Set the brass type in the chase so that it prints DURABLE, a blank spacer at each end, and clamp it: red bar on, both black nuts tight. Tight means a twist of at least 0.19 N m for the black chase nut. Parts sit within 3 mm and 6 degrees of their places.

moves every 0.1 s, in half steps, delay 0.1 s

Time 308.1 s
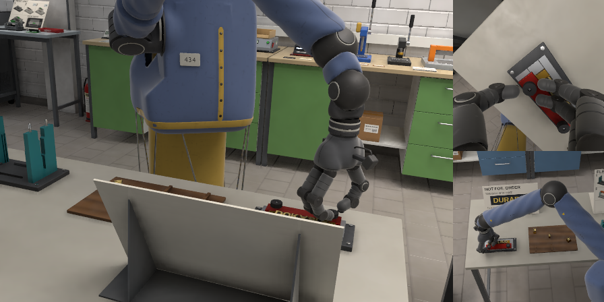C520 R560608461500600500424500435029t500473658i515525661m485524660e478462520

R500498500498406499500e501510494
R501496503500428500500e503510495
R503496504500464500500
hold
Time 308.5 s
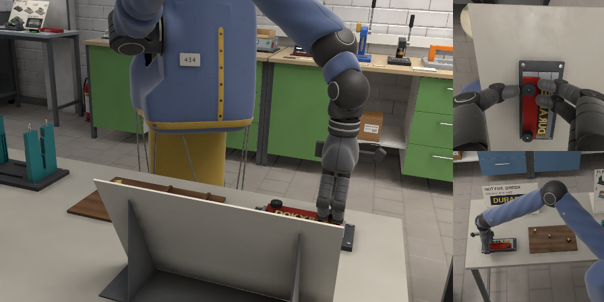C520 R560609460500600500473500404029t500473658i515525661m485524660e478462520

R501498503
hold
Rt500507500i500494499m500492500
R501498503500502500500m500490500e497516487
R501498503500504500500m500495500e493520483
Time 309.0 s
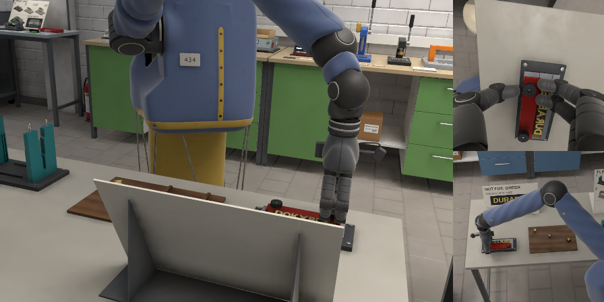C520 R560609461500600500474500403022t500477658i515522660m485520660e477462519

Rt500503500i500495500m500501500e493520483
R501498503500528500500i500495500m500501500
R499498502500572500500t500498500i500501500m500499500
R501498503500602500500t500500499i500500499m500497499
